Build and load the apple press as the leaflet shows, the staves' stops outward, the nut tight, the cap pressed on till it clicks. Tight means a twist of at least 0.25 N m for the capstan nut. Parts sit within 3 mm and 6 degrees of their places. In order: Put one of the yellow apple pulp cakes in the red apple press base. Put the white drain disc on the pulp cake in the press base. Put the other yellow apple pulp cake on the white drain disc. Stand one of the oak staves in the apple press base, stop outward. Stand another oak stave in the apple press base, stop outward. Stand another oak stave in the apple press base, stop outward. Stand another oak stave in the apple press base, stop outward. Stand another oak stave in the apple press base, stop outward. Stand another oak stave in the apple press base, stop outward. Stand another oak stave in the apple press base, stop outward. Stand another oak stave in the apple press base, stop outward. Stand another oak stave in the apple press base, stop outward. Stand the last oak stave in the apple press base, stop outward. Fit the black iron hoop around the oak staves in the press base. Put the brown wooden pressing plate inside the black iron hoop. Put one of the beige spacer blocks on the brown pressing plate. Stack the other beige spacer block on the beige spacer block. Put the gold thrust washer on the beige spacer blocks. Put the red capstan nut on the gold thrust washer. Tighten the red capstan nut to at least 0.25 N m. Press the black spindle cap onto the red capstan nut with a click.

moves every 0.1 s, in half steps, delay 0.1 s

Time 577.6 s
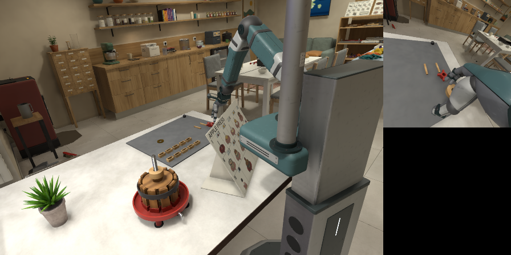C524 R523635576472595489503513599070t515504625i524589626m507589625e559511505

R543540560501508499500
R528546535
R515544516
R506528505
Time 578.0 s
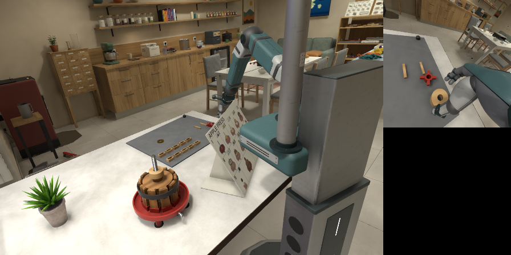C524 R532644589473596490509513599070t515504625i524589626m507589625e563523513

hold
R503500500500500500500
hold
R500500500
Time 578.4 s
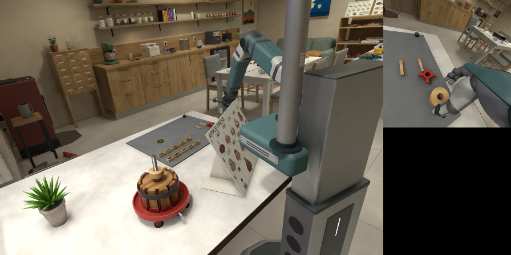C524 R533647589473596491510512599070t515504625i524589626m507589625e563524514

hold
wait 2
R500518500
R500534500t500504500i500496500m500495500
R500542500
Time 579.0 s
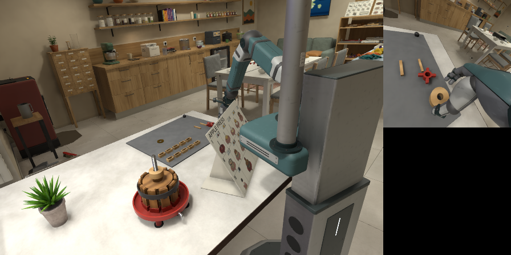C524 R533648589473596491510512599070t515504625i524589626m507589625e563525514

R499536499t500504500i500496500m500495500
R499522499t500504500i500496500m500495500
R500508500t500504500i500496500m500495500
Rt500504500i500496500m500495501
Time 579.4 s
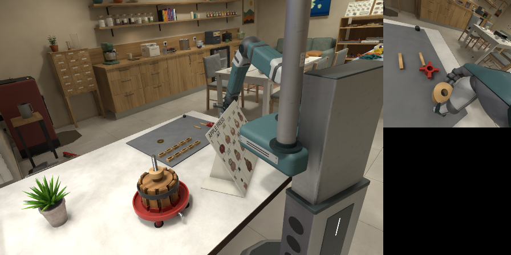C524 R532655589473596491509512599058t516509625i524584626m507582625e562530516

Rt499504500i500495500m500495501
R500502500500500500500t499504500i500495500m500495500
Rt500504500i500495500m500495500
R499502499t500499500i500495500m500500499
